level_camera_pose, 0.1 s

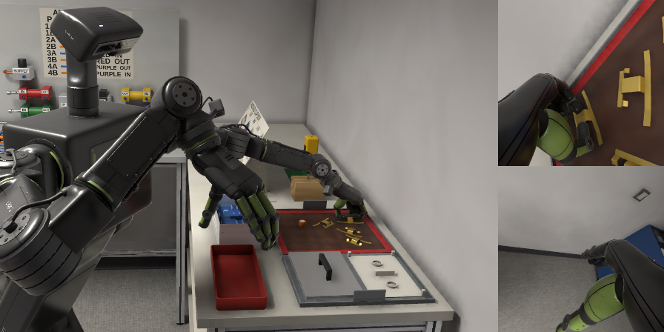R -1 391 818, 0 100 0, 91 0 -41, 96, tips 15 -12 123, 21 106 124, 4 106 125, -13 107 122, -28 104 102. L 361 747 1668, 8 98 19, -100 7 3, 6, tips 17 -31 106, 18 -61 108, 6 -43 74, -10 -40 66, -22 -39 60. Base. Camera 754, 2 33 94, 100 -5 0
R500598455500600500591500459096t500500500i500500500m500500500r500500500l500500500 L590687667508598519400507503006t500500500i500500500m500500500r500500500l500500500 B500500500

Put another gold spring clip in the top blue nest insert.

Li500501499m500500499r500500499l501500499
